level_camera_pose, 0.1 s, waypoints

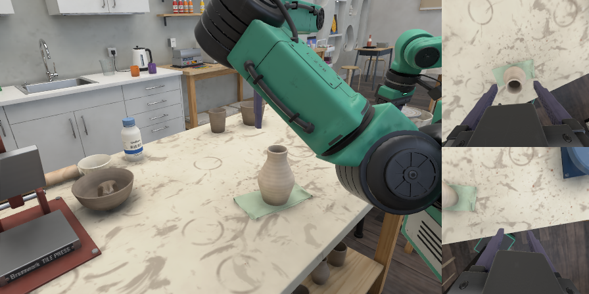R 401 291 684, -8 98 16, 89 0 46, 50. L 126 231 666, 0 100 0, 95 0 31, 80. Camera 444, -2 41 91, 100 4 0
R600573421492598516589500546050 L532558416500600500595500531080

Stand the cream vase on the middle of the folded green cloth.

L531555419500600500595500532080
